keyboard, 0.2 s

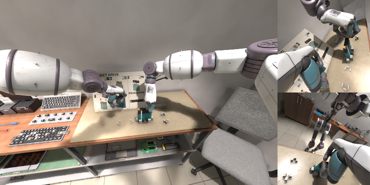R 78 455 419, 1 100 1, -22 1 -98, 0, tips 24 43 132, 27 71 135, 9 55 79. L -135 442 452, 0 100 0, -62 0 -79, 13, tips 24 -34 133, 26 -82 135, 9 -54 93. Camera 587, 0 61 79, 100 0 0

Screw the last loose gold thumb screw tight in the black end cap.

R> d1 f1 w2 e24
